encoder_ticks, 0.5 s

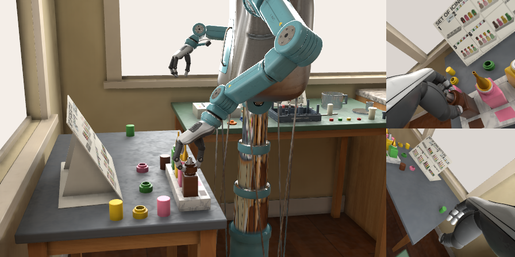R joints -37 52 35 114 80 -63 -34, 298 -449 278, 0 0 -100, 87 50 0, 35, tips 16 22 124, 21 72 126, 4 72 125. L joints -35 67 -21 119 -10 -51 96, 247 410 130, 1 1 -100, -91 -42 -1, 34, tips 16 -21 124, 22 -70 125, 4 -70 125. Torso joints 575. Base. Camera 233 1664 588, 0 -96 -26, -100 -1 1
1628,2638,2451,3346,2956,1334,1659,35,16,22,124,21,72,126,4,72,125,1653,2813,1811,3398,1939,1473,3141,34,16,-21,124,22,-70,125,4,-70,125,575,0,0,2048

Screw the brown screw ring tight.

1630,2639,2450,3345,2956,1334,1660,35,16,21,124,21,72,126,4,72,125,1784,2986,1649,3226,1769,2074,2949,19,17,-48,116,20,-52,120,5,-61,122,575,0,0,2048
